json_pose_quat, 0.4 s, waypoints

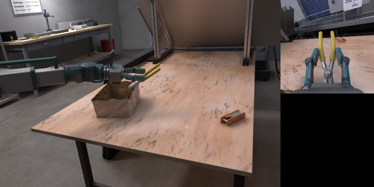R 641 -618 195, 39 -91 -14, -91 -36 -22, 48. Camera -191 -1036 464, 83 43 -36, 43 -90 -10
{"arm": {"position": [0.641, -0.618, 0.195], "rotation": [0.296, 0.581, -0.484, 0.584], "gripper": 0.048}}

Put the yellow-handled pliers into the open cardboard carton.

{"arm": {"position": [0.662, -0.558, 0.205], "rotation": [0.214, 0.683, -0.284, 0.638], "gripper": 0.038}}
